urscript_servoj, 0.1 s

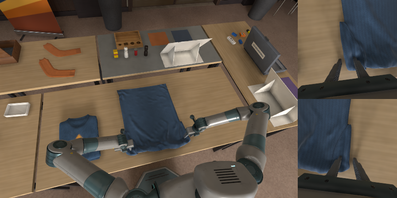R joints 78 52 -122 127 -123 58 -95, 402 -254 17, 0 8 -100, -1 -100 -8, 45. L joints 81 50 -125 126 -123 56 -94, 406 246 17, 0 -8 -100, 0 -100 8, 46. Torso joints 785. Base. Camera 129 231 1253, 47 -18 -86, -24 -97 7
servoj([1.3662, 0.9161, -2.1367, 2.2091, -2.1549, 1.0119, -1.6581]) # right
rq_move(165) # right
servoj([1.4095, 0.8731, -2.1895, 2.1995, -2.1474, 0.9846, -1.6340]) # left
rq_move(163) # left
set_torso([0.785])
set_base([0.000, 0.000, 0.0000])

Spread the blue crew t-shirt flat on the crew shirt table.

servoj([1.3602, 0.9147, -2.1375, 2.2050, -2.1609, 1.0087, -1.6573]) # right
servoj([1.4033, 0.8689, -2.1890, 2.1942, -2.1522, 0.9829, -1.6313]) # left
